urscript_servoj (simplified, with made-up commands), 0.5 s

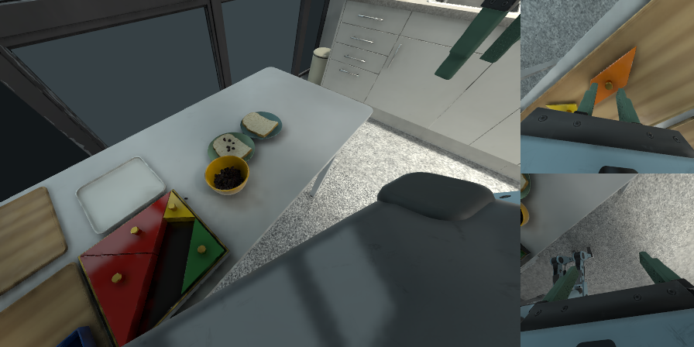R joints 57 118 5 114 127 -105 24, 323 -447 332, 0 0 -100, 0 -100 0, 110. L joints 120 49 -87 34 -92 89 -47, 608 596 58, 0 0 -100, -52 -85 0, 34. Torso joints 303. Base. Camera 210 -33 443, 52 -26 -81, -45 -89 0
right: servoj([0.9914, 2.0602, 0.0935, 1.9853, 2.2182, -1.8259, 0.4212])
right: rq_move(0)
left: servoj([2.1012, 0.8630, -1.5137, 0.5930, -1.6005, 1.5462, -0.8210])
left: rq_move(175)
set_torso([0.303])
set_base([0.000, 0.000, 0.0000])

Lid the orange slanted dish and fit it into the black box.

left: servoj([2.0460, 0.8695, -1.5086, 0.6161, -1.5910, 1.4965, -0.8054])
set_base([0.000, 0.000, 0.0002])
